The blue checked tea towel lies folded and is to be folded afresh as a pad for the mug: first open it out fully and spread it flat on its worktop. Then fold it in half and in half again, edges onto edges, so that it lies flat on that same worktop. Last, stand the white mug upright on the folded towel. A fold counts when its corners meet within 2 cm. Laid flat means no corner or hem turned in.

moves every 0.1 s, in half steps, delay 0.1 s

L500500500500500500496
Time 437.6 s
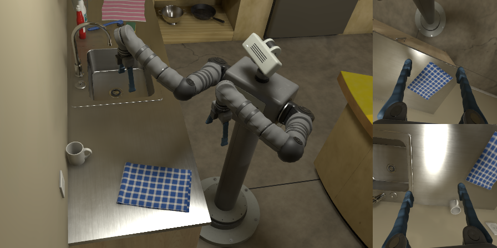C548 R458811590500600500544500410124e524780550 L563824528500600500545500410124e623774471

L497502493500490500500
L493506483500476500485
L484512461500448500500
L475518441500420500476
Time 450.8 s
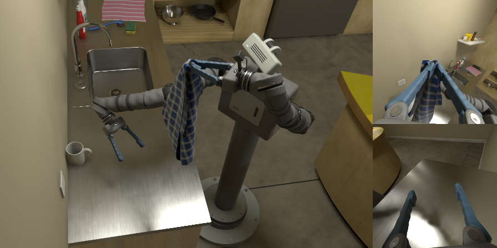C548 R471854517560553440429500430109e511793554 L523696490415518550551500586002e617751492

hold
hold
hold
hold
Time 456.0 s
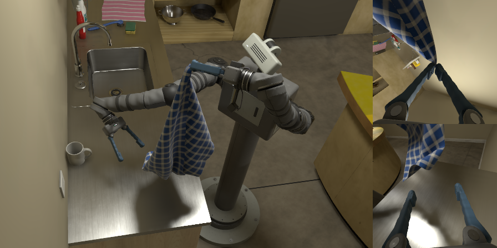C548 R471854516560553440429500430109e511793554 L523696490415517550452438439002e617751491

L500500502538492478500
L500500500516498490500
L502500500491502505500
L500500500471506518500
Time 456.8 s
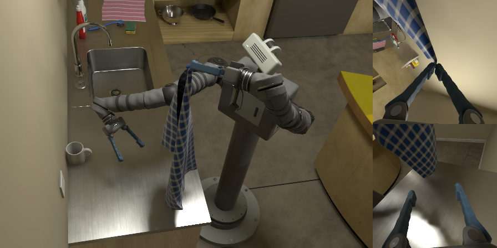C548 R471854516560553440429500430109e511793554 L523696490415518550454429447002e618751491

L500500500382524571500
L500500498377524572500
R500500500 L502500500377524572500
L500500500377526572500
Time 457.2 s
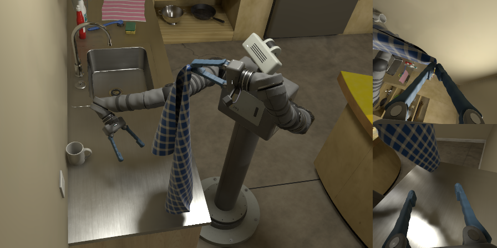C548 R471854517560553440429500430109e511793554 L523696490415517550492402520002e617752491

L500500500378526570500
L500500500378526570500
L500500500380524570500
L500498500384524567500
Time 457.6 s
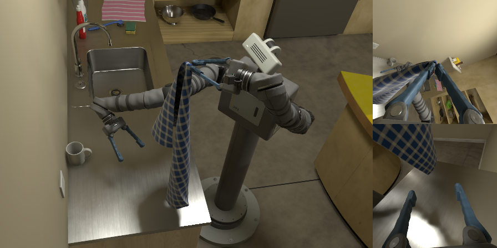C548 R471854517560553440429500430109e511793554 L523696490415518550528434570002e617751492

L500498498400520559500
L500498502420516546500
L500500502451510531500
hold
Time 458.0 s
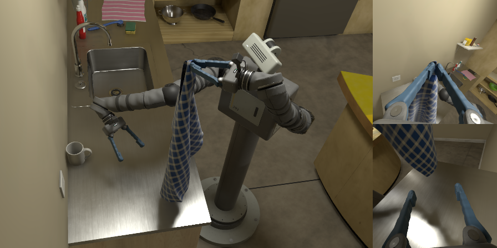C548 R471854517560553440429500430109e511793554 L523696490415518550549492587002e617750492

L500500500
hold
L500500500498500500500
L500500500
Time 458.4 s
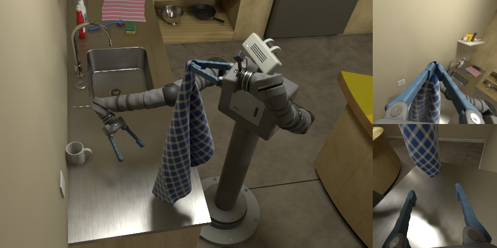C548 R471854517560553440429500430109e511793554 L523696490415517550551500586002e618751491

hold
hold
hold
hold
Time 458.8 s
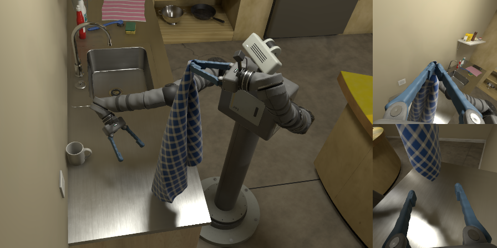C548 R471854517560553440429500430109e511793554 L523696490415518550550500586002e618751492

hold
hold
hold
hold
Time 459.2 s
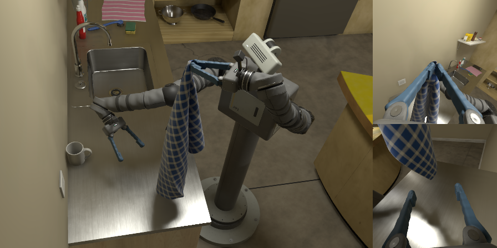C548 R471854517560553440429500430109e511793554 L523696490415518550550500586002e618751492

hold
hold
hold
hold
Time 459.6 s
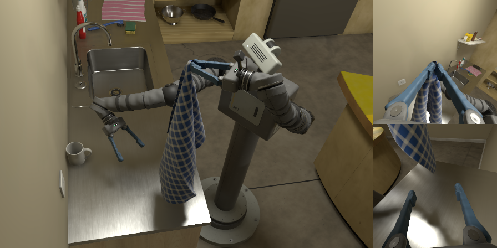C548 R471854517560553440429500430109e511793554 L523696490415518550550500586002e618751492

hold
hold
hold
hold
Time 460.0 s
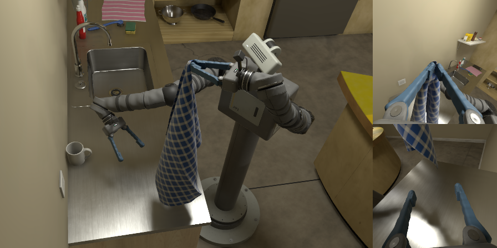C548 R471854517560553440429500430109e511793554 L523696490415518550550500586002e618751492

hold
hold
hold
hold
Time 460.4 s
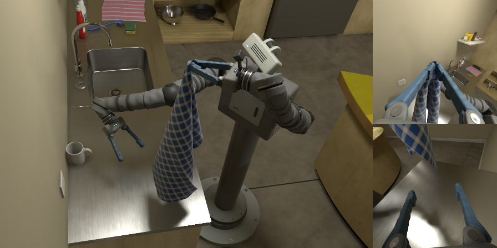C548 R471854517560553440429500430109e511793554 L523696490415518550550500586002e618751492

hold
hold
hold
hold
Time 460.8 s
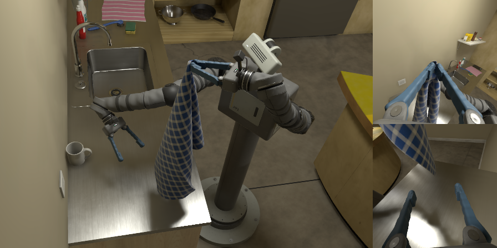C548 R471854517560553440429500430109e511793554 L523696490415518550550500586002e618751492

hold
hold
hold
hold
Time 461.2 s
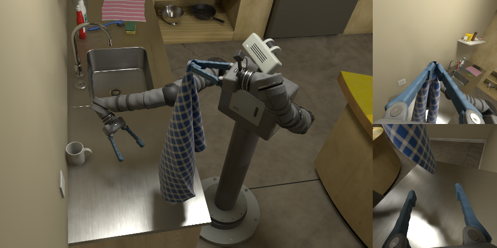C548 R471854517560553440429500430109e511793554 L523696490415518550550500586002e618751492

hold
hold
hold
hold
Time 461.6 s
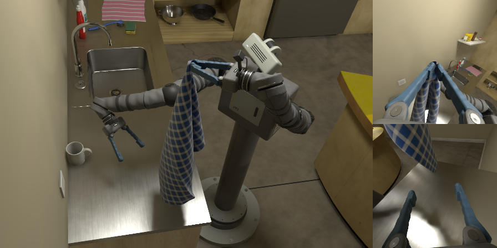C548 R471854517560553440429500430109e511793554 L523696490415518550550500586002e618751492

hold
hold
hold
hold
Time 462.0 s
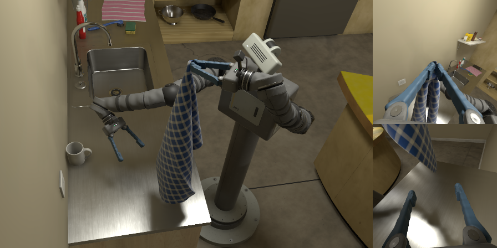C548 R471854517560553440429500430109e511793554 L523696490415518550550500586002e618751492

hold
hold
hold
hold
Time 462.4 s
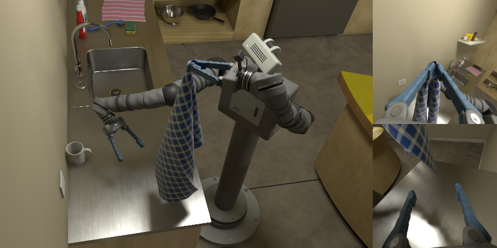C548 R471854517560553440429500430109e511793554 L523696490415518550550500586002e618751492

hold
hold
hold
hold
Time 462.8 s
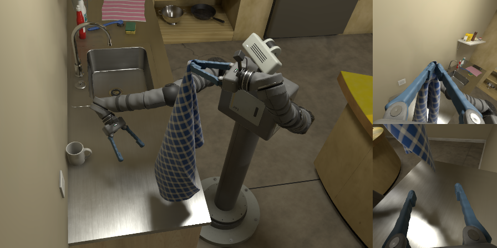C548 R471854517560553440429500430109e511793554 L523696490415518550550500586002e618751492

hold
hold
hold
hold
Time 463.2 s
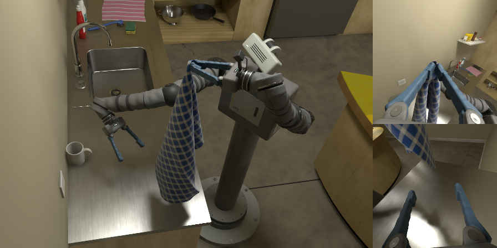C548 R471854517560553440429500430109e511793554 L523696490415518550550500586002e618751492

hold
hold
hold
hold
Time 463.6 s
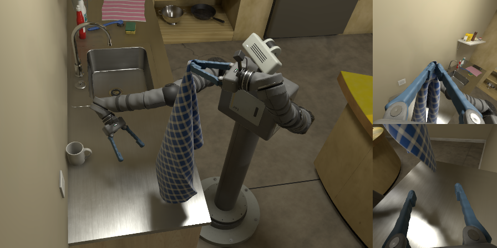C548 R471854517560553440429500430109e511793554 L523696490415518550550500586002e618751492

hold
hold
hold
hold
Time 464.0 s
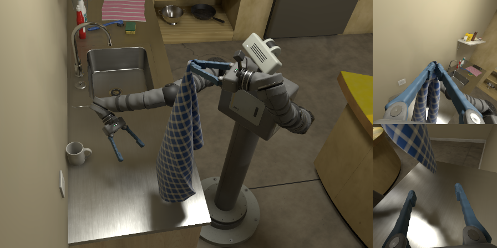C548 R471854517560553440429500430109e511793554 L523696490415518550550500586002e618751492

hold
hold
hold
hold
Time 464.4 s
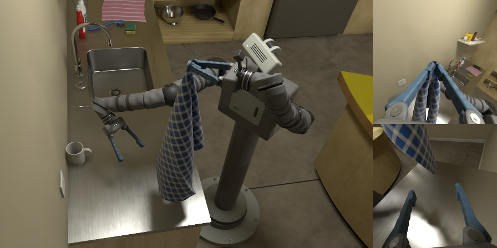C548 R471854517560553440429500430109e511793554 L523696490415518550550500586002e618751492

hold
hold
hold
hold
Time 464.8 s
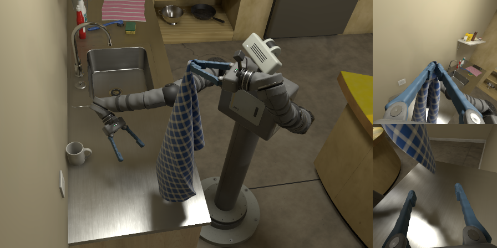C548 R471854517560553440429500430109e511793554 L523696490415518550550500586002e618751492

hold
hold
hold
hold
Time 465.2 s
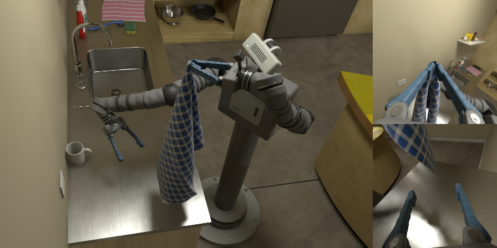C548 R471854517560553440429500430109e511793554 L523696490415518550550500586002e618751492

hold
hold
hold
hold
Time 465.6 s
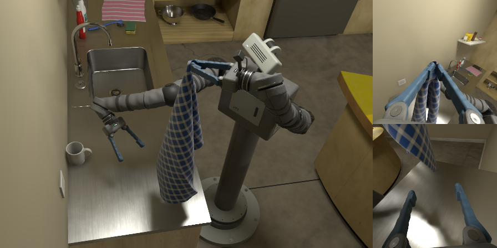C548 R471854517560553440429500430109e511793554 L523696490415518550550500586002e618751492

hold
hold
hold
hold
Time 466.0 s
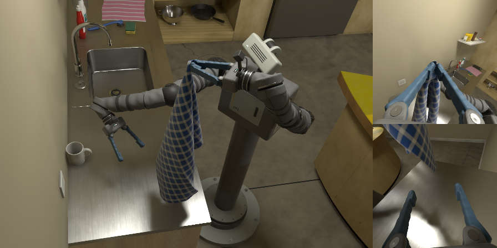C548 R471854517560553440429500430109e511793554 L523696490415518550550500586002e618751492

hold
hold
hold
hold
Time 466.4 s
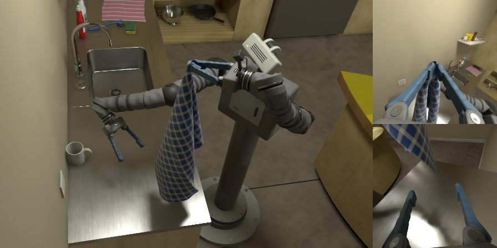C548 R471854517560553440429500430109e511793554 L523696490415518550550500586002e618751492

hold
hold
hold
hold
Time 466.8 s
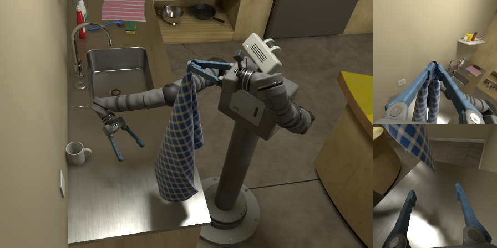C548 R471854517560553440429500430109e511793554 L523696490415518550550500586002e618751492

hold
hold
hold
hold
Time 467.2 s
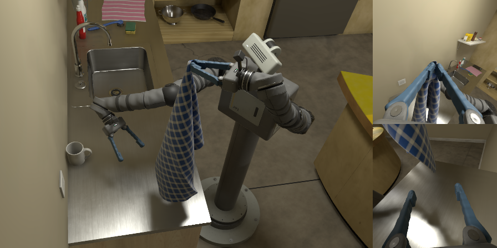C548 R471854517560553440429500430109e511793554 L523696490415518550550500586002e618751492

hold
hold
hold
hold
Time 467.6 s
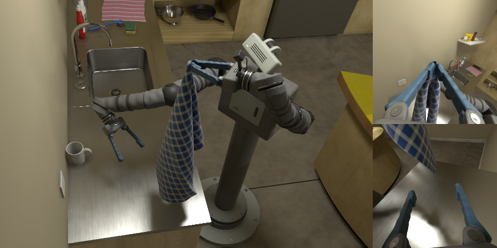C548 R471854517560553440429500430109e511793554 L523696490415518550550500586002e618751492

hold
R486516524509488518500
R472532550518474537500
R448546589535450562500
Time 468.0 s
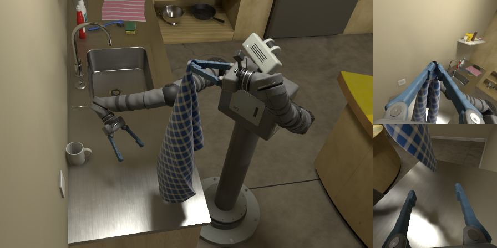C548 R469856519558560445433497426109e511793553 L523696490415518550550500586002e618751492

R429546618548430578500
R415528630558416580500e525506480
R409500629563410575500
R406466621569404565500
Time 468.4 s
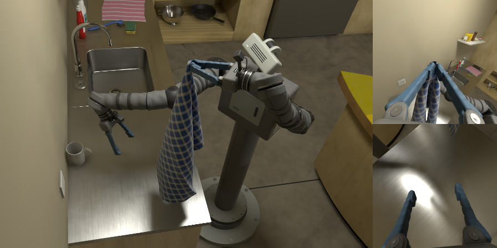C548 R457862539540591489470501404109e514795551 L523696490415518550550500586002e618751492

R403434612576402556500
R406402599586402548500
R412374581591406539500e550510467
R426350561597412527500e549512469
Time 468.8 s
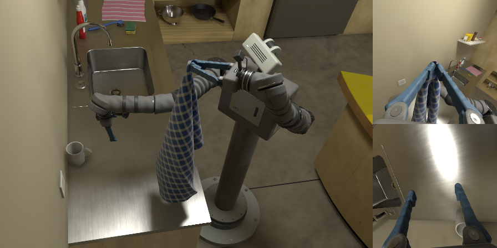C548 R443851555508593537513535407109e519796547 L523696490415518550550500586002e618751492

R439332543602420518500e549516469
R458314524612432509500e545528473
R474302508619444502500e541538474
R497288491630462496500e530550478
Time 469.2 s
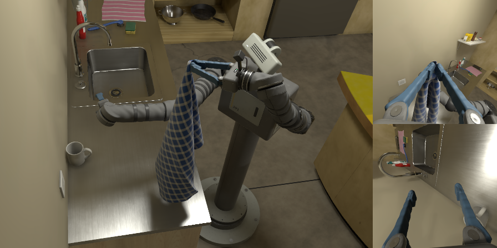C548 R433820562471551581542583463109e528799542 L523696490415518550550500586002e618751492

R519284481637480491500e523560481
R543296474636504487500
R561320471630526486500
R577352474619552488500
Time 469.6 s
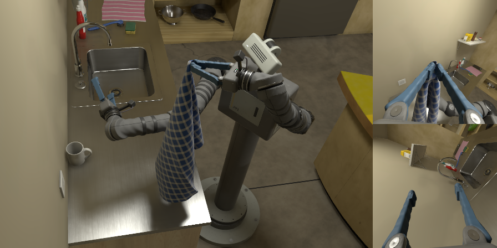C548 R436790560466494594548585523109e531806540 L524696490415518550550500586002e618751492

R587382475610572493500
R595414476601592502500
R599444475592606510500
R598478471580614521500
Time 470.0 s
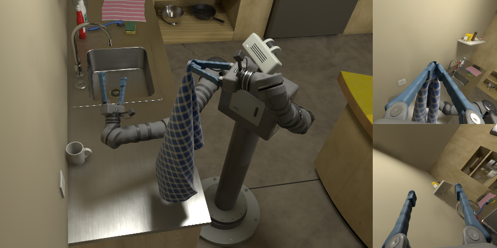C548 R450770556499439580567559546109e525820542 L524696490415518550550500586002e618751492

R594506468566616531500
R591538462554618543500
R588566455544620554500e403600627
R583598448532618566500
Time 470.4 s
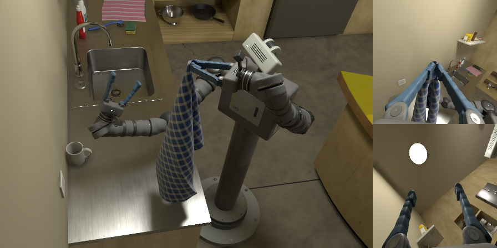C548 R465771551550421536579558518109e511838555 L523696490415518550550500586002e618751492

R576624439523614574500
R570650428509604586500e418570673
R565672421497594595500e433556668
R558688416484582601500
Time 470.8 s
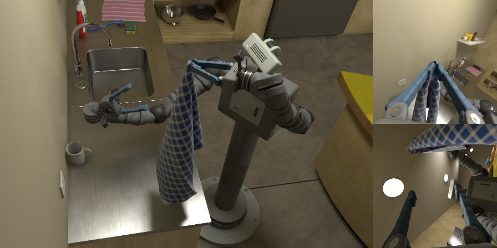C548 R478790540584448483550585483109e497852579 L523696490415518550550500586002e618751492

R548696416475568605500
R537696417464554612500
R527696419457544617500e497530570
R516690424451532620500e507536556
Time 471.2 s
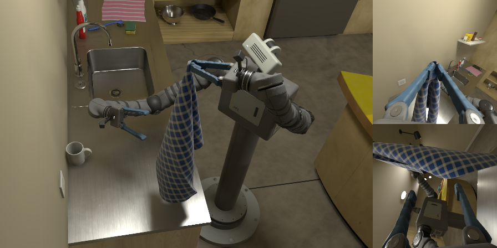C548 R486821526588495452485591462109e491858600 L523696490415518550550500586002e618751492

R508682426447522621500e517544545
R498666433444512623500e522546542
R493650438445506621500e528550541
R491616454452500602500e527544535
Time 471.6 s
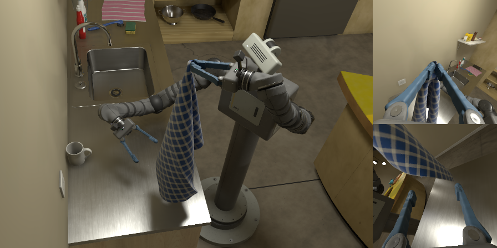C548 R487851514570534437429545446109e493865608 L523696490415518550550500586002e618751492

R491582468464498577500
R493544483479498545500
hold
hold
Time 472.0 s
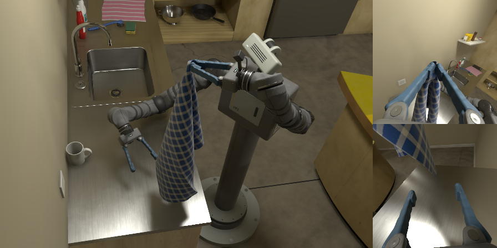C548 R486864508553547429419501441109e497871613 L523696490415518550550500586002e618751492

hold
hold
Re492492511
Re479478529
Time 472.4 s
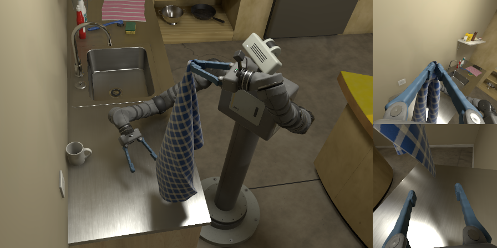C548 R486864508552547429419500441109e497872614 L523696490415518550550500586002e618751492

Re464460547
Re457448554
Re457440556
Re457436552
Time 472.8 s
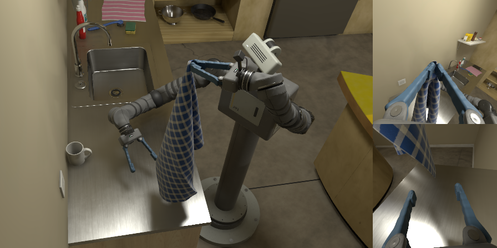C548 R486864508552547429420500441109e492867619 L523696490415518550550500586002e618751492

Re460432548
Re463430543
R500502502e466428537
Re469426532
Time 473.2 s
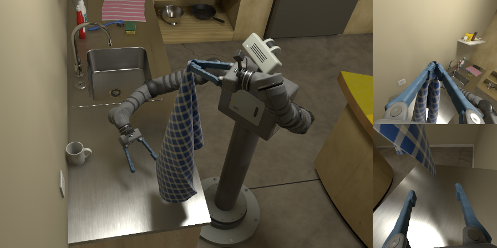C548 R486864508552547429419500441109e484853629 L523696490415518550550500586002e618751492

Re472426526
Re475426520
Re477428517
Re480430511
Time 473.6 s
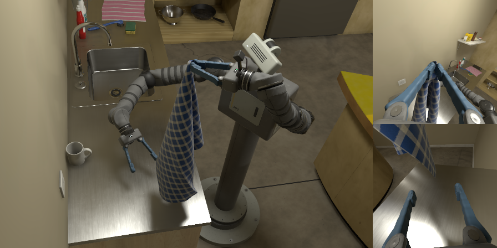C548 R486864508552547429419500441109e480841633 L523696490415518550550500586002e618751492

Re483432507
Re485432506
Re488434502
Re490444500
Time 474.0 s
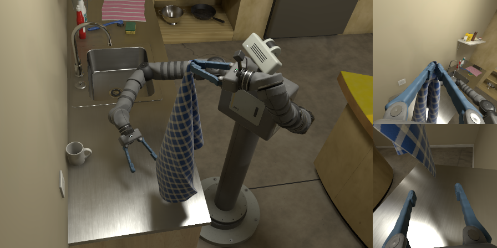C548 R486864508552547429419500441109e478832634 L523696490415518550550500586002e618751492

hold
hold
hold
hold
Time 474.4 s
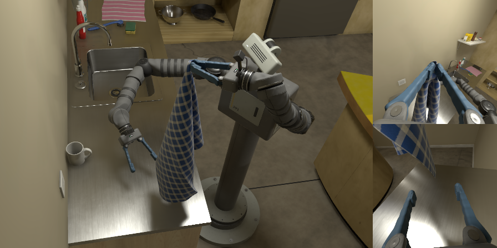C548 R485864508552547429419500441109e476825634 L523696490415518550550500586002e618751492

R510508489498500500500
R522516475496502497497
R544530452493504495500
R559538432491506493494
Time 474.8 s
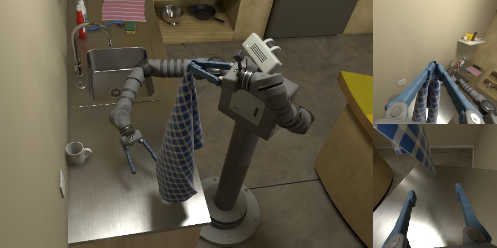C548 R487866506552546428419500441109e476826633 L523696490415518550550500586002e618751492

R567544421489506492500
R568542417489506492495
R561536422
R556526426494504497494e508524438
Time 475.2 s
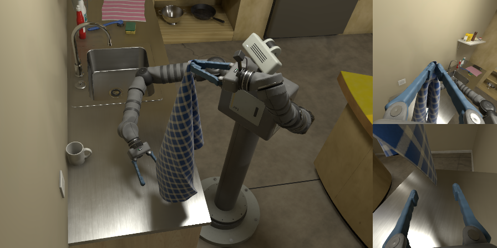C548 R498873493552539424417500444098e477833625 L523696490415518550550500586002e618751492

R549518431
R544514436
R534512449500500500500
R526508462
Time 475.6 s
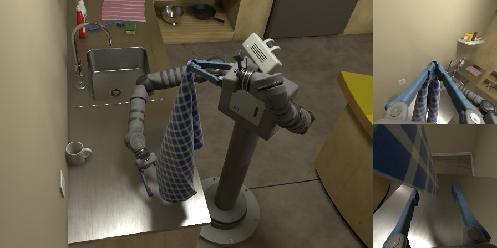C548 R506876482551538423417500445092e478837615 L523696490415518550550500586002e618751492

R514506478
R508502489500500500497
hold
R500500500500500500460
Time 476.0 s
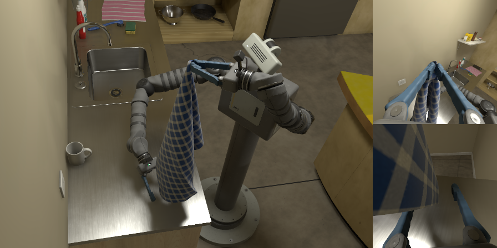C548 R509877478552538423417500444092e479838610 L523696490415518550550500586002e618751492

R500500500500500500460
R500500500500500500460
R500500500500500500460
R500500500500500500460
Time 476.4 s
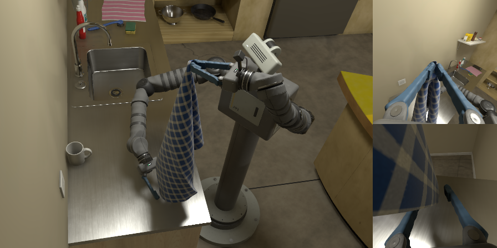C548 R509877478552538423417500444052e479838610 L523696490415518550550500586002e618751492

R500500500500500500460
R500500500500500500480
hold
hold
